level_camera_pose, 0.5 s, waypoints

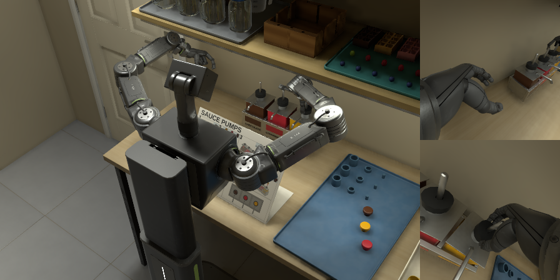R 318 1194 1519, 0 100 0, 65 0 76, 39, tips 12 15 104, 20 66 105, 5 65 105, -9 34 48, -18 35 44. L -82 1148 1778, 39 76 -51, -80 0 -60, 49, tips 13 -8 104, 20 -70 106, 5 -70 106, -8 -34 55, -18 -33 50. Base. Camera 1391, -4 66 75, 100 6 0
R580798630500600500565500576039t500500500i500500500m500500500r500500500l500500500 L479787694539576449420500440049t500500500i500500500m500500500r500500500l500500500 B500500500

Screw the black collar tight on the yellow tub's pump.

R580798630500600500568500574040t501499500i500501500m500501500 L480787694538577449420500440049t499501500 B501500500
